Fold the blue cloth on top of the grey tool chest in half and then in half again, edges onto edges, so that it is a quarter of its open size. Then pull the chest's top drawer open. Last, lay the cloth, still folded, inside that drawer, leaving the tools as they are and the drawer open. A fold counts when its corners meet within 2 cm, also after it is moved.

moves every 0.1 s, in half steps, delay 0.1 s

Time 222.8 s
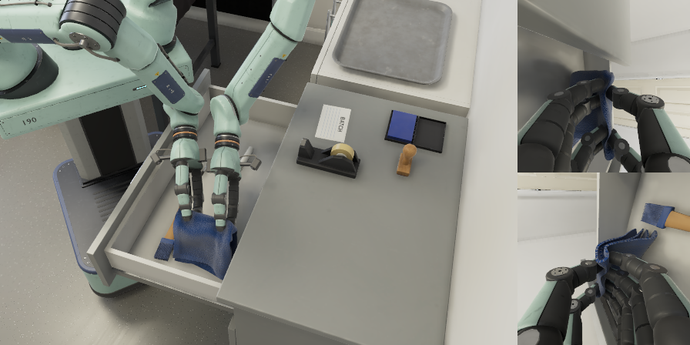C552 R458743416507538408513591539000t500490677i515515676m485509678e422638454 L478743409495540408486409461000t500513676i515493677m485488676e523641499

R508516529 L511514529
R512522541 L515520538
R513526542502500499500 L515524541500500500500
R512528541503500498500 L515528541502500499500
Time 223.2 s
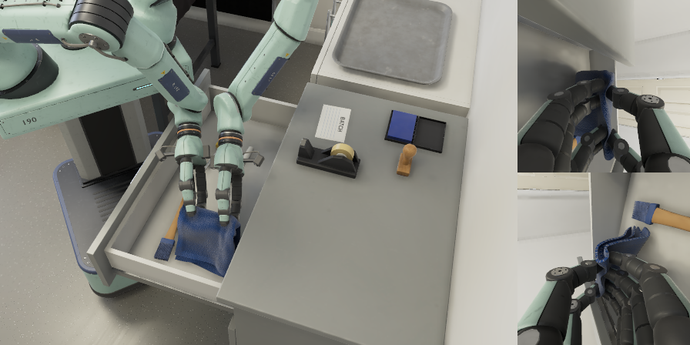C552 R460746422507538408514591539000t500490677i515515676m485509678e424640457 L480746415495540408486409461000t500513676i515493677m485488676e525644502

R512530541506500498500 L517530540504500499500
R512532541509500499500 L515530538508500497500e504502509
R513532538510500497500 L515530538512500496500
R510530535514500495500 L515528534514500495500
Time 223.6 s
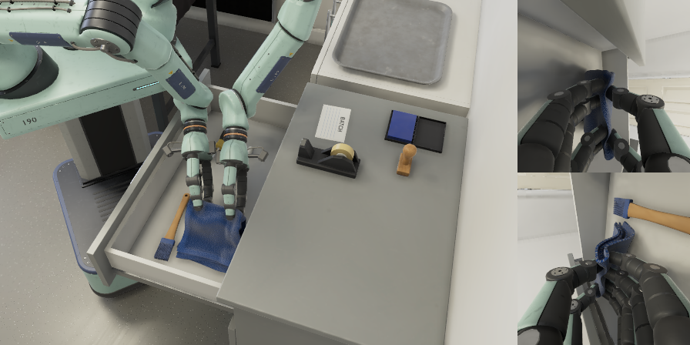C552 R463753431508542410515589543000t500490677i515515676m485510678e427646461 L483753424496544410485411457000t500513676i515493677m485488676e527647506

R511526532515500494500 L512526531515500494500
R508520524514500495500e495510479 L509520523514500495500
R506516518512500496500 L507514517510500497500
L504508509506500498500
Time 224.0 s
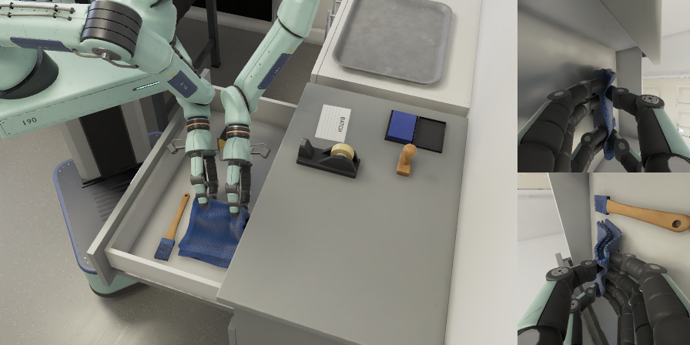C552 R465758437510550414518584551000t500490677i515515676m485510678e427648459 L485758430497552415482416449000t500512676i515492677m485488676e526644506

R501504504
hold
hold
hold
Re494512477
